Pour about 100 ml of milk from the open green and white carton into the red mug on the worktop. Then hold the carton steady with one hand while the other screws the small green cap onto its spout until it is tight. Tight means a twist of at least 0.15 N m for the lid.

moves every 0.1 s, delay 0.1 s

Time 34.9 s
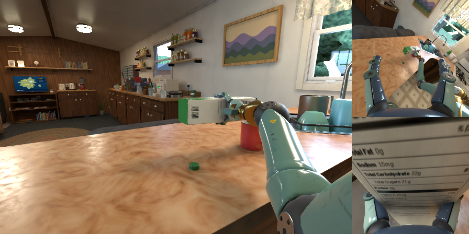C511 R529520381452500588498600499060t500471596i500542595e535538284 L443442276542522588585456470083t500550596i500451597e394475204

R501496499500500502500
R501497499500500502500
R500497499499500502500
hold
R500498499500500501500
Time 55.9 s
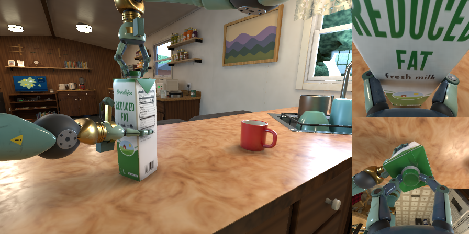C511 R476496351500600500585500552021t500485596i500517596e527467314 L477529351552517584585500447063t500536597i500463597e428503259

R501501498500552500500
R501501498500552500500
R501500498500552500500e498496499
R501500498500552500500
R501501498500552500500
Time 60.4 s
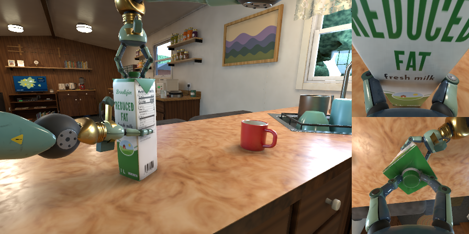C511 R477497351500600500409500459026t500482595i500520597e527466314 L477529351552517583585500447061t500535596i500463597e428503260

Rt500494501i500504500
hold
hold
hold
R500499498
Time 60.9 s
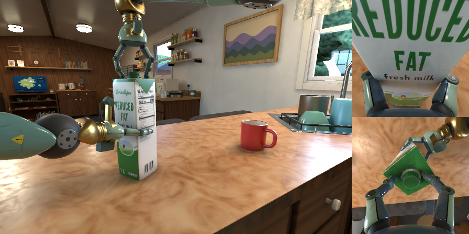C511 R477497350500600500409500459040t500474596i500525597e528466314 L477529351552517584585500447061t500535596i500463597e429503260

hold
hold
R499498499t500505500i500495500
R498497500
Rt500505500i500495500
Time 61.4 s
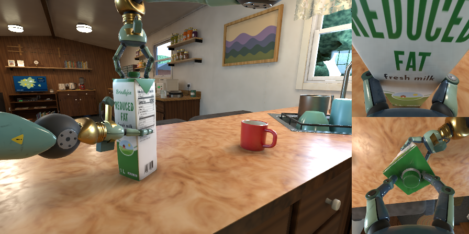C511 R477497351500600500409500459039t500475597i500525597e527466314 L477529351552517584585500447061t500535596i500463597e428503260

Rt500505500i500495500
R500499498t500505500i500495500
Rt500505500i500495500
Rt500505500i500495500
Rt500507498i500490497
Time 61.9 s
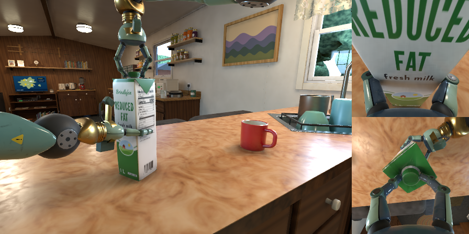C511 R476497351500600500409500459025t500482597i500518597e526465313 L477529351552517584585500447061t500535596i500463597e428503260

Rt500518492i500475488
Rt500527484i500464475
Rt500528482i500463472
Ri500462472
R500499498500503500500t500520490i500469483
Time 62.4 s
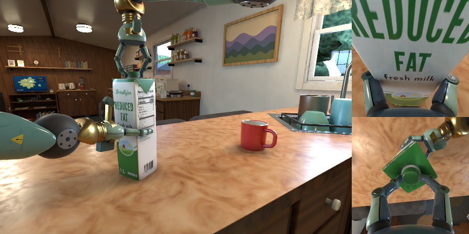C511 R476497351500600500409500459020t500486596i500517596e526465313 L477529351552517584585500447061t500535596i500463597e428503259

R500499498500507500500t500512496i500479492
R500499497500510500500
R500499497500512500500t500516493i500475488
R501499498500509500500t500518492i500473487
Rt500520490i500472485
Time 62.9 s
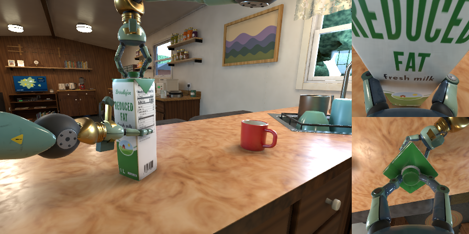C511 R476497351500600500404500472021t500485596i500517596e526465313 L477529351552517584585500447061t500535596i500463597e428503260

Rt500522489i500469482
Rt500525486i500466478
Rt500527484i500464474
Rt500528483i500463472
Rt500527483
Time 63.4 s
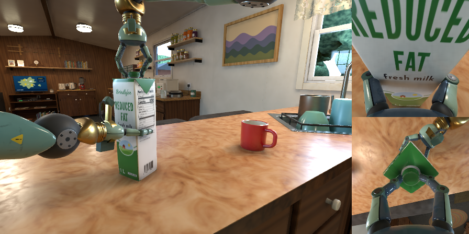C511 R476497351500600499403500474020t500485596i500516596e527465313 L477529351552517583585500447061t500535596i500463597e428503260

L501498496
hold
hold
R500499498500506500500
R500499498500512500500
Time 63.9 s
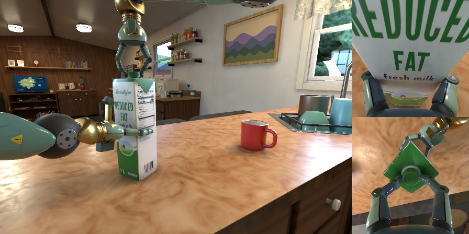C511 R476497351500600499403500474020t500486596i500517596e527465313 L477529351552517584585500447061t500535596i500463597e428503259

R500499497501513500500
R500499498501512500500
R500499498500508500500
hold
hold
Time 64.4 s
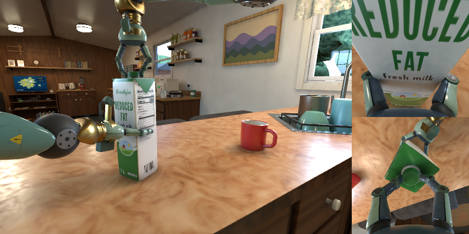C511 R476497351500600500400500493020t500486596i500516596e527465313 L477528350553517583585500447061t500535596i500463597e428503259

Rt500521489i500469482 Lt500474496i500538491
Rt500508497i500488496 Lt500491500i500514500
Rt500499500i500501500 Lt500501500i500499500
Rt500497500i500503500 Lt500503500i500497500
Rt500496500i500505500 Lt500505500i500496500
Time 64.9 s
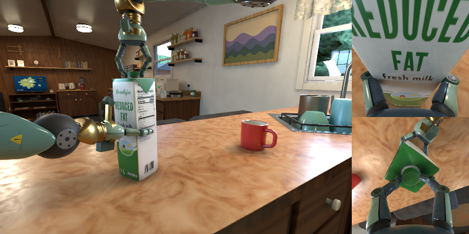C511 R476497351500600500400500494023t500484596i500517596e527465313 L477528350553517583585500447064t500536596i500461597e428503259

Rt500482500i500517500 Lt500514499i500489500
Rt500480499i500514500 L500499497t500515498i500491500
Rt500487500 Lt500509499
Rt500497500 Lt500501500
hold
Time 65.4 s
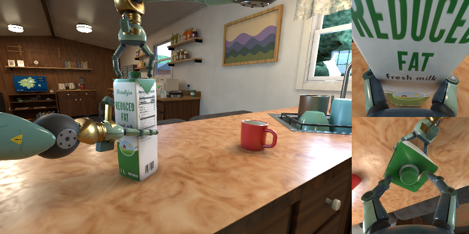C511 R476497351500600500400500494056t500465596i500532597e526465313 L477528351552517584585500447083t500552595i500450596e428503259

Lt500498501
hold
R500498498
R500495497
R501492496 L501498496
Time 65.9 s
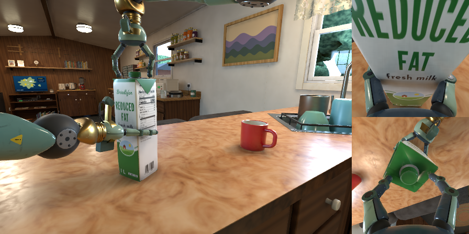C511 R476497351500600500400500494056t500466596i500533596e526465313 L476529351552517584585500447083t500550596i500450596e428503259

R503486494 L499498493
R506481491 L497497489
R511479485 L493494483
R517479479e522486497 L489492477
R524483473e532483495 L485488471
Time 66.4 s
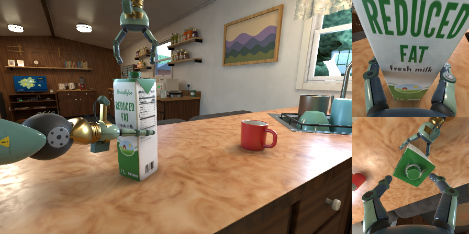C511 R479489348500600500400500494056t500466596i500533596e530462313 L474528347552517584585500447083t500550596i500450596e426509254

R528487469e536484493 L483484467
R526490470e533486491 L484482469
R523492474e526491492 L486483474
R516494481e517494494 L489487481
R510496488e510496496 L493491487
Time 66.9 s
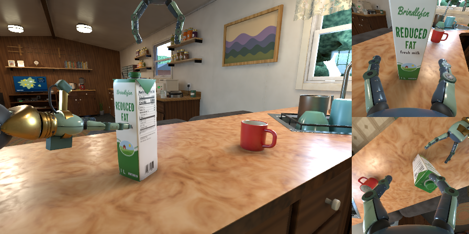C511 R493482332500600500400500494056t500466596i500533596e551453308 L465519332552517584585500447083t500550596i500450596e415516238

R505498494 L497495493
R502499497 L500498497
hold
hold
hold
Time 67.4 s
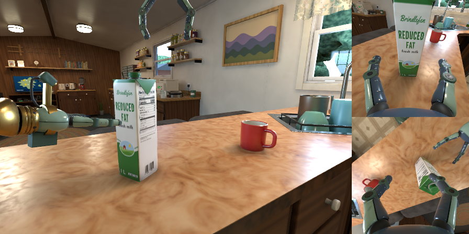C511 R495482331500600500400500494056t500466596i500533596e553453307 L463518330552517584585500447083t500550596i500450596e414516237

hold
L501499499
L500499500
R500499498
hold
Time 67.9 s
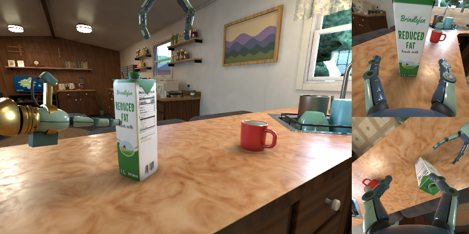C511 R495482330500600500400500494056t500466596i500533596e553453307 L463518330552517584585500447083t500550596i500450596e414516237

L501500498
hold
hold
hold
hold
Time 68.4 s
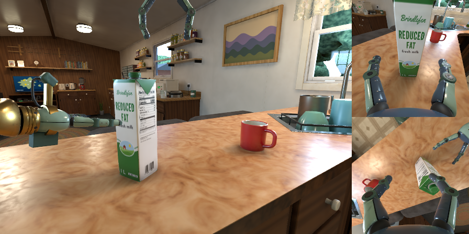C511 R495482330500600500400500494056t500466596i500533596e553453307 L463518330552517584585500447083t500550596i500450596e414516237

hold
hold
hold
hold
hold
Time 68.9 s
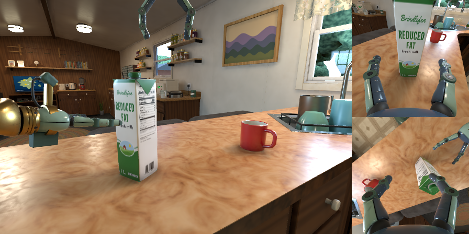C511 R495482330500600500400500494056t500466596i500533596e553453307 L463518330552517584585500447083t500550596i500450596e414516237

hold
hold
hold
hold
hold
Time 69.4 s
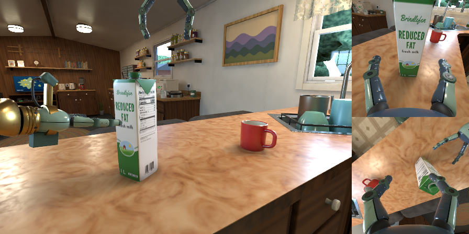C511 R495482330500600500400500494056t500466596i500533596e553453307 L463518330552517584585500447083t500550596i500450596e414516237

done
